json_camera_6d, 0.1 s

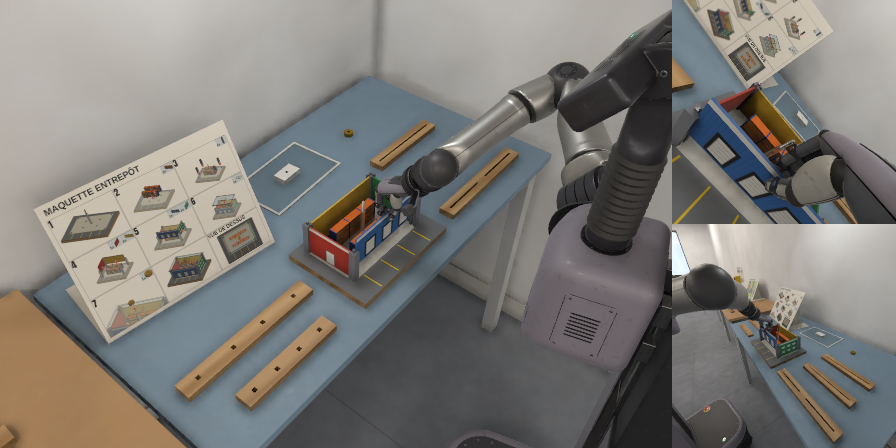R 110 -19 1387, -1 71 70, -75 -48 47, 1, tips 12 33 105, 20 46 106, 5 46 105, -9 35 50. Base. Camera 1809, -1 -72 -69
{"arm": {"position": [0.110, -0.019, 1.387], "rotation": [-0.666, 0.519, -0.536, -0.746, -0.475, 0.466], "gripper": 0.001, "thumb": [0.012, 0.033, 0.105], "index": [0.020, 0.046, 0.106], "middle": [0.005, 0.046, 0.105], "ring": [-0.009, 0.035, 0.050]}, "base": [0.000, 0.000, 0.000]}

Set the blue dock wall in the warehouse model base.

{"arm": {"position": [0.111, 0.002, 1.407], "rotation": [-0.665, 0.518, -0.537, -0.746, -0.476, 0.465], "gripper": 0.000, "thumb": [0.013, 0.039, 0.103], "index": [0.019, 0.042, 0.104], "middle": [0.005, 0.044, 0.105], "ring": [-0.009, 0.035, 0.050]}, "base": [0.000, 0.000, 0.000]}
